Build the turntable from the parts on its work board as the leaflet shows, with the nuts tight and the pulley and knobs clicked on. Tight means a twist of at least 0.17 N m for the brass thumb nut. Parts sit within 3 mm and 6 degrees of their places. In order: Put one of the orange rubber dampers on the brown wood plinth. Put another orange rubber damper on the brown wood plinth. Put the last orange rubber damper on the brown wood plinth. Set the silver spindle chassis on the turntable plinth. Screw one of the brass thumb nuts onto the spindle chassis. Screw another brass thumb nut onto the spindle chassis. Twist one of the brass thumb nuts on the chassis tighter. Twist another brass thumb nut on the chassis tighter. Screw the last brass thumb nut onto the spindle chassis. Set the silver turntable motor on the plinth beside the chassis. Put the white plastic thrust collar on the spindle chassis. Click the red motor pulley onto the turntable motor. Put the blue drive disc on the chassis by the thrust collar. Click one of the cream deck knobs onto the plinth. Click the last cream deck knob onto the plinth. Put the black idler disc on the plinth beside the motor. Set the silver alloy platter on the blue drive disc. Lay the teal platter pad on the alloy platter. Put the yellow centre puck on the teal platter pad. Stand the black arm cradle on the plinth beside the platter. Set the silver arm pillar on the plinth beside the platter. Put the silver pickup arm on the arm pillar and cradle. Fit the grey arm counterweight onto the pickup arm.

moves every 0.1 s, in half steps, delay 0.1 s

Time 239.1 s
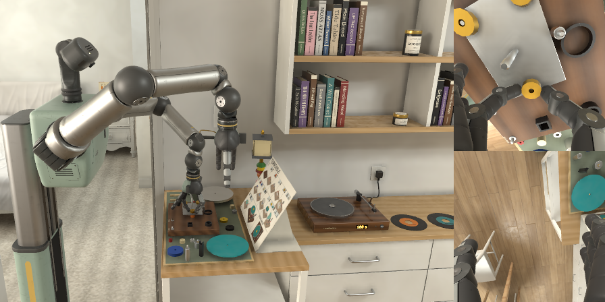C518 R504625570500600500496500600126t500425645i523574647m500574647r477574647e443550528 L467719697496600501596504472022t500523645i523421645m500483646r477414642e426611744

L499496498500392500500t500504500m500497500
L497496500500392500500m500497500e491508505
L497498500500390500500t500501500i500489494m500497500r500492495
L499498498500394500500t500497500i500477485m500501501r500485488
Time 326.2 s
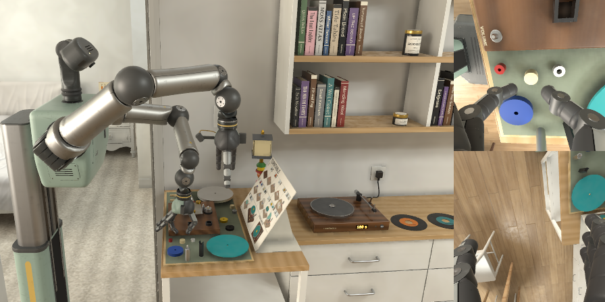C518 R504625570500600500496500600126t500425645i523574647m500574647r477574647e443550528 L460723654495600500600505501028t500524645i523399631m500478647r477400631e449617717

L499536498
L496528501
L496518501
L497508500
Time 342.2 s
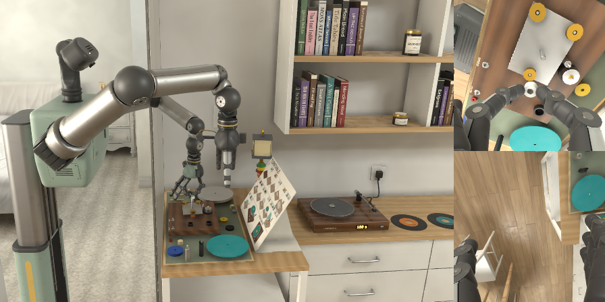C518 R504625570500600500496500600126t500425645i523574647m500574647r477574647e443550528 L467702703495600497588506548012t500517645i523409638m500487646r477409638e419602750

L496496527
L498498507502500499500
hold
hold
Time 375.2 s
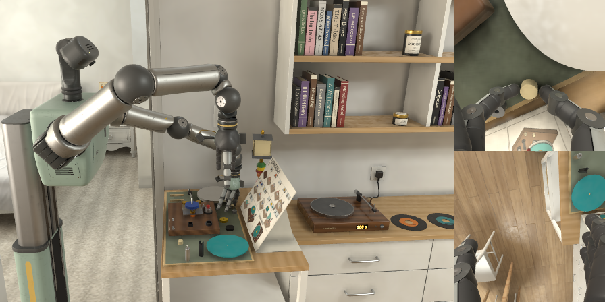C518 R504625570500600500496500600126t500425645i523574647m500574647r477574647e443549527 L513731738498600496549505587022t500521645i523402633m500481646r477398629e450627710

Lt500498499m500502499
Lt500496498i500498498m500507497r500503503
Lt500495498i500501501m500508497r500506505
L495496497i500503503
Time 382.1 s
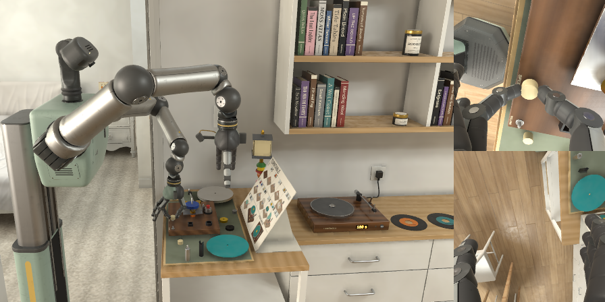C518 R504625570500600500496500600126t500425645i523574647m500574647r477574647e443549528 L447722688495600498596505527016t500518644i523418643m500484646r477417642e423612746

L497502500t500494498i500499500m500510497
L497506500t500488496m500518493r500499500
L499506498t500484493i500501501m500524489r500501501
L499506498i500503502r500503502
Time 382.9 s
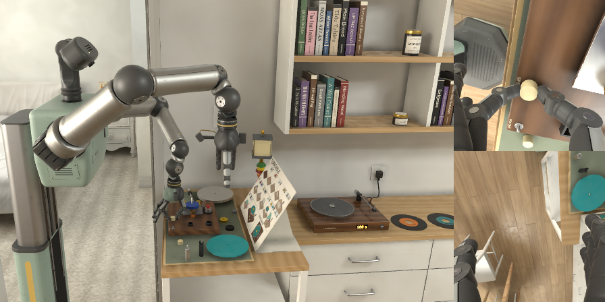C518 R504625570500600500496500600126t500425645i523574647m500574647r477574647e443549528 L447723688495600498596505527015t500517644i523420644m500484646r477420644e424613746

L497508500
hold
L497502500
L497496500
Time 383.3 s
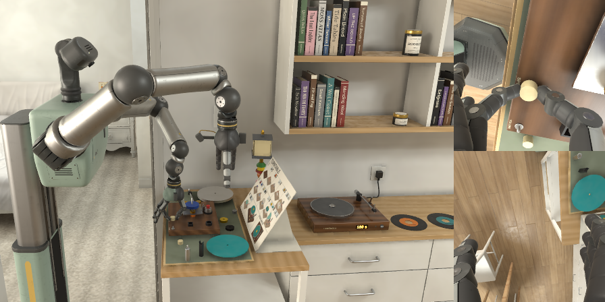C518 R504625570500600500496500600126t500425645i523574647m500574647r477574647e443549528 L447724688495600498596505527015t500517644i523422645m500484645r477422645e424613746

L497494500
L497492500
L496492498
L496492498
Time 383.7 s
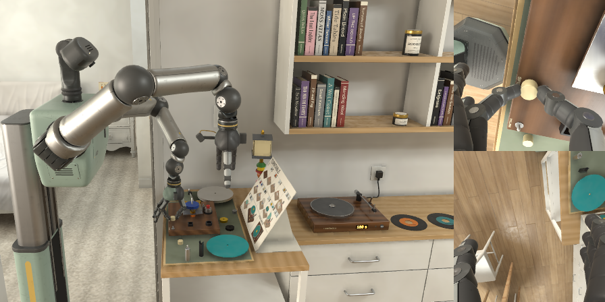C518 R504625570500600500496500600126t500425645i523574647m500574647r477574647e443549528 L447723688495600498596505527015t500517644i523422645m500484646r477422645e423613746

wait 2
L499496498
L499498498
L498498497
Lt500488495m500518492
L499498496t500496499m500506498
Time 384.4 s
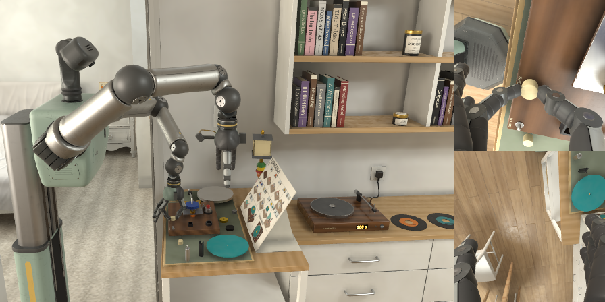C518 R504625570500600500496500600126t500425645i523574647m500574647r477574647e443549528 L447723688495600498596505527015t500518644i523422645m500484646r477422645e423613746

Lt500501500m500499500
hold
Lt500501500
L499498498t500501500m500500499
Lt500503500m500497500
Lt500503500
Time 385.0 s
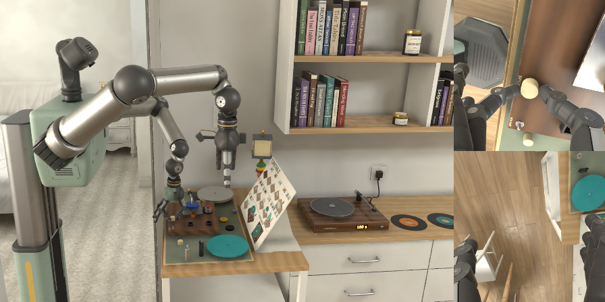C518 R504625570500600500496500600126t500425645i523574647m500574647r477574647e443549528 L447723687495600498596505527020t500520645i523422645m500482646r477422645e424613746

hold
Li500488494m500498500r500488494
Lt500501500i500482489r500486492
Lt500501500i500483489r500483489
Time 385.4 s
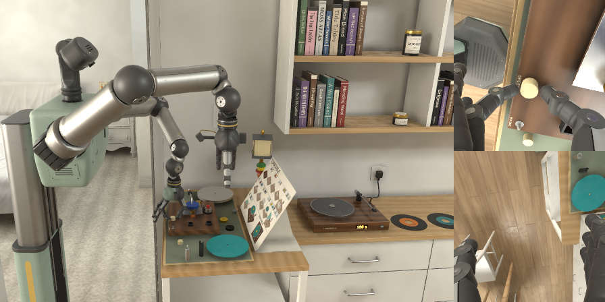C518 R504625570500600500496500600126t500425645i523574647m500574647r477574647e443549528 L447723687495600498596505527026t500523645i523416643m500479646r477416642e424613746

Li500487490r500488492
Li500491493r500490492
Lr500493495
L498496497
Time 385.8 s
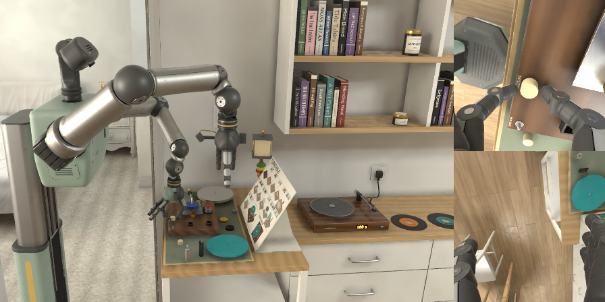C518 R504625570500600500496500600126t500425645i523574647m500574647r477574647e443549528 L447723687495600498596505527027t500523645i523399631m500479646r477401632e424613746

L501480489i500499499
L507466477r500499499
L519472444500504500500
L531484414500506500500
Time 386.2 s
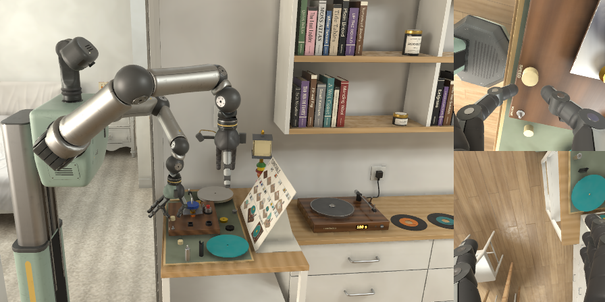C518 R504625570500600500496500600126t500425645i523574647m500574647r477574647e443549528 L448718684495600498596505527027t500524645i523398629m500478646r477398630e425611745

L536496394501508502500
L535500393503508500500
L529502402502508499500
L522502421499506498500
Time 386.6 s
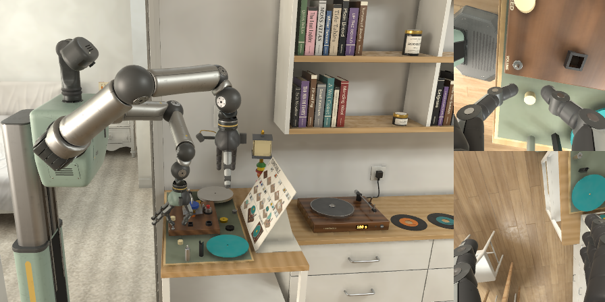C518 R505625570500600500496500600126t500425645i523574647m500574647r477574647e443549528 L456718662495600500598505521027t500524645i523397629m500478646r477398629e442614729

L510508446
L504514466
L502510486
L502502496500502500500
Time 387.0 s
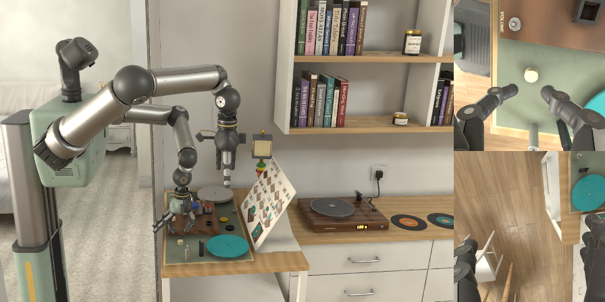C518 R504625570500600500496500600126t500425645i523574647m500574647r477574647e443549528 L459720651495600499598505519027t500524645i523397629m500478646r477398629e449617717

hold
hold
hold
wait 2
L497498502
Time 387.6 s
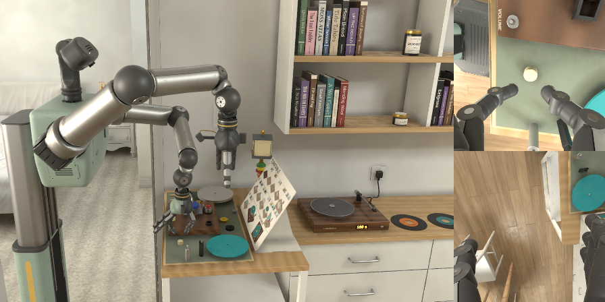C518 R504625570500600500496500600126t500425645i523574647m500574647r477574647e443549528 L459720651495600499598505518027t500524645i523397629m500478646r477398629e450617717

hold
hold
hold
L496518498e502504493
L496536498
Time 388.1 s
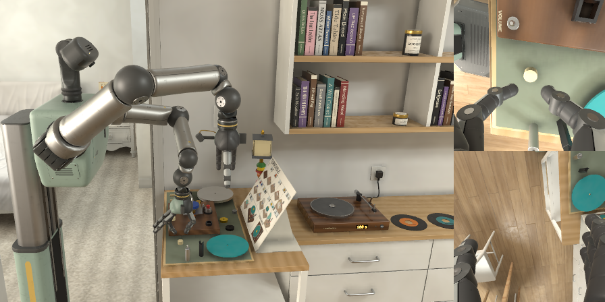C518 R504625570500600500496500600126t500425645i523574647m500574647r477574647e443549528 L459720652495600499598505518027t500524645i523397629m500478646r477398629e449617717

L496542501
L497536502
L497526502
L497518500
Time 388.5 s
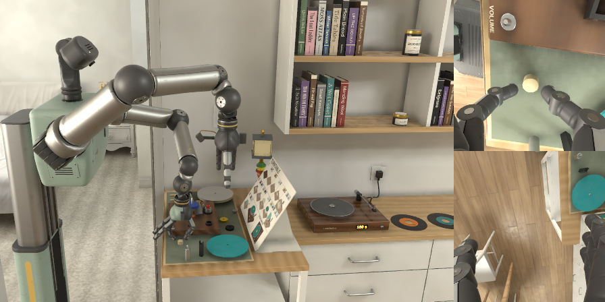C518 R504625570500600500497500600126t500425645i523574647m500574647r477574647e443549528 L458728652495600499598505518027t500524645i523397629m500478646r477398629e449621715

L497510500
L499504498
L500500500
hold
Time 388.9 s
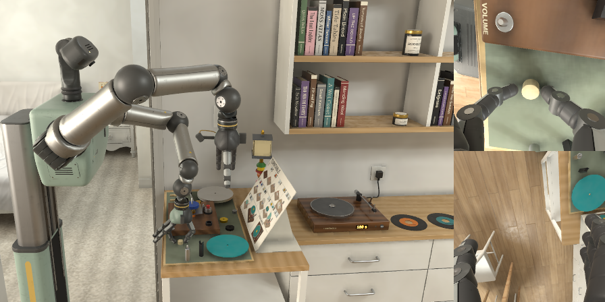C518 R504625570500600500496500600126t500425645i523574647m500574647r477574647e443549527 L458731652495600499598505518027t500523645i523397629m500478646r477398629e449623715

Lt500499500m500501500
Lt500495500m500504500
hold
Lt500495500m500504500
Lt500496500m500504500
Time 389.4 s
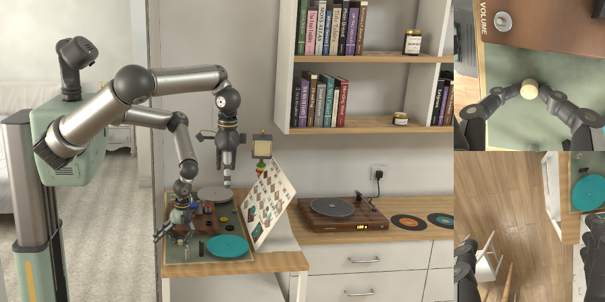C518 R504625570500600500496500600126t500425645i523574647m500574647r477574647e443549528 L459731652495600499598505518021t500520645i523397629m500481646r477398629e449623715

Lt500499500m500501500
Lt500496498i500503503m500506498r500503503
Lt500495498i500506505m500507497r500506505
Lt500494498i500506505m500508497
Li500506505r500506505
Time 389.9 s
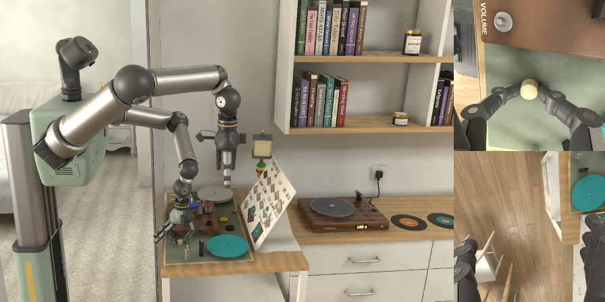C518 R504625570500600500496500600126t500425645i523574647m500574647r477574647e443549528 L459731652495600499598505518018t500518645i523401632m500483646r477401632e449623715

Li500506505r500506505
Li500506505r500507505
Li500504503r500505503
L497494500
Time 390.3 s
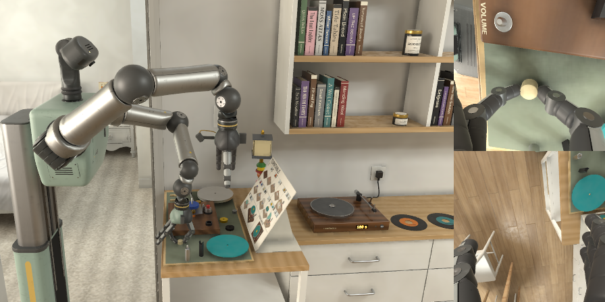C518 R504625570500600500496500600126t500425645i523574647m500574647r477574647e443549528 L459731652495600499598505518017t500518645i523408638m500483646r477409638e449623715

L496478501r500503502
L494456505r500506503
L485438520500496500500
L476430537500492500500
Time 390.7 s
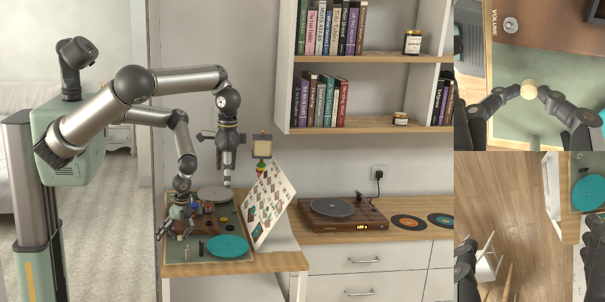C518 R504625570500600500496500600126t500425645i523574647m500574647r477574647e443549528 L458725652495600499598505518017t500518645i523409638m500483646r477414641e449620716

L470450555500490500500r500503501
L466476566500490500500
L470492555500492500500
L477496539e473488534
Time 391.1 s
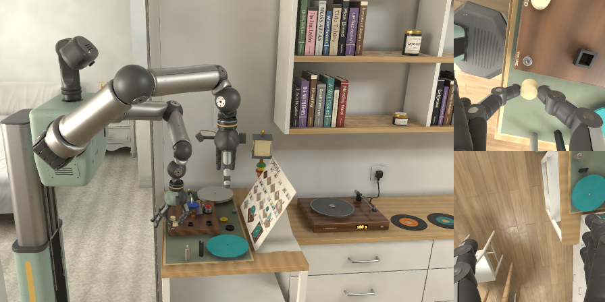C518 R504625570500600500496500600126t500425645i523574647m500574647r477574647e443549527 L451716664496600499597505526017t500518645i523409638m500483646r477418643e442614729

L486498521501498502500
hold
hold
hold
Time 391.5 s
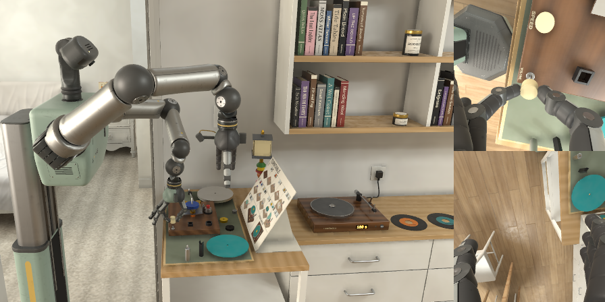C518 R504625570500600500497500600126t500425645i523574647m500574647r477574647e443549528 L449716668495600499596505527017t500518645i523409638m500483646r477418643e438613733

L497506500498500501500
L497514502498500504500
L497516502497500505500
L500512500497500505500
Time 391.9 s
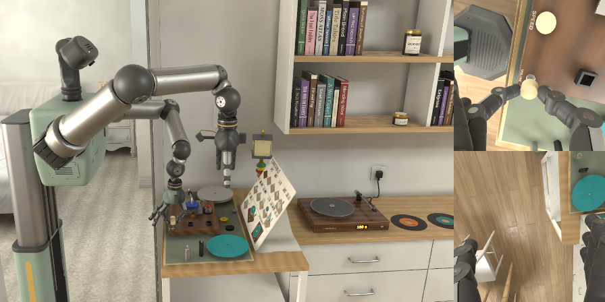C518 R504625570500600500496500600126t500425645i523574647m500574647r477574647e443549528 L449718669493600498596507527017t500518645i523409638m500483646r477418643e438614734

L503508500497500502500
L500506500498500501500
hold
hold
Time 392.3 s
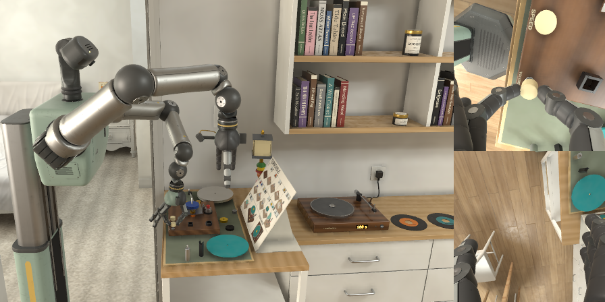C518 R504625570500600500496500600126t500425645i523574647m500574647r477574647e443549528 L450720669491599496596510527017t500518645i523409638m500483646r477418643e437615734

hold
L496500498504500499500
L495500497512500498500
L495500497
L499500498
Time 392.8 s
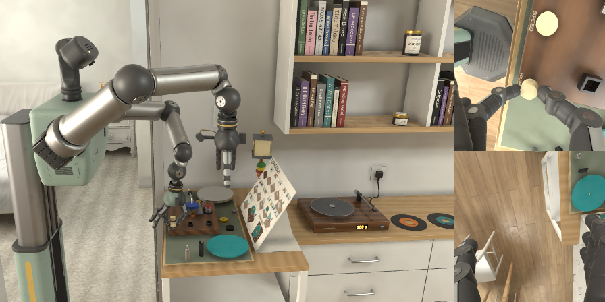C518 R504625570500600500496500600126t500425645i523574647m500574647r477574647e443549528 L449720669491600500596508527017t500518645i523409638m500483646r477418643e439615732

L498502501
L498502501
L497502500
L497502500
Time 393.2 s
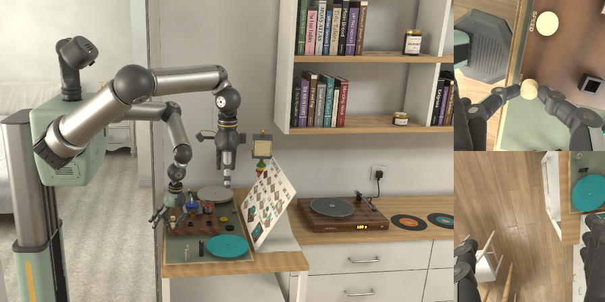C518 R504625570500600500496500600126t500425645i523574647m500574647r477574647e443549527 L449721669491600501596508527017t500518645i523409638m500483646r477418643e440616731

L497502500
L499502498m500503499r500499500
Lt500499500i500499499m500501500r500496499
Li500497498m500502500r500495497
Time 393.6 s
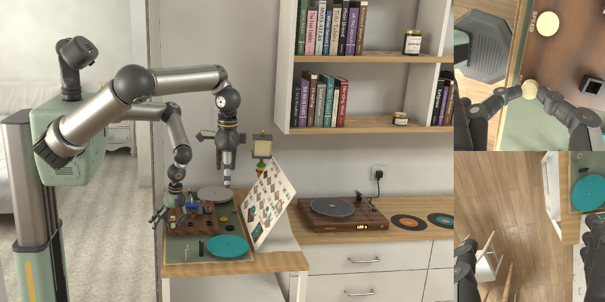C518 R504625570500600500496500600126t500425645i523574647m500574647r477574647e443549527 L449722669491600501596508527013t500516644i523409638m500485645r477418643e440616731

Lr500495497
Lm500504499r500496497
Lt500498499i500498499r500496498
L497500500t500496499m500505499
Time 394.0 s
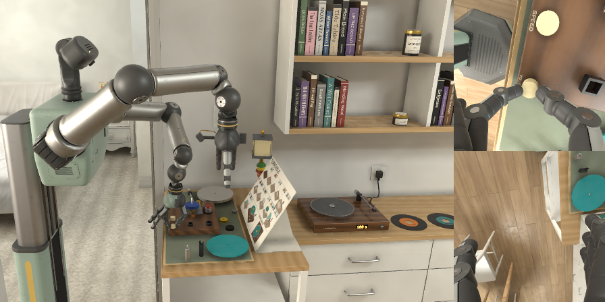C518 R504625570500600500496500600126t500425645i523574647m500574647r477574647e443549528 L449722668491600501596508527013t500516644i523406636m500485646r477412640e440616731

L497504500t500494498i500501501m500508497r500503502
L497508500i500503502m500510497r500507504
L497508500i500503502r500507504
L497508500t500492497i500503502m500512495r500507504
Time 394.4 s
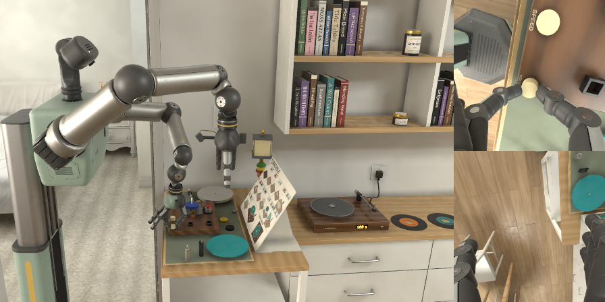C518 R504625570500600500496500600126t500425645i523574647m500574647r477574647e443549528 L449722668492600501596508527014t500517644i523407637m500484646r477413640e440617731

L498510501t500490496i500504503m500515494r500506503
L497510502t500487495i500504503m500518493
Lt500486495i500503502m500521492r500503501
Lt500484494i500500499m500524490
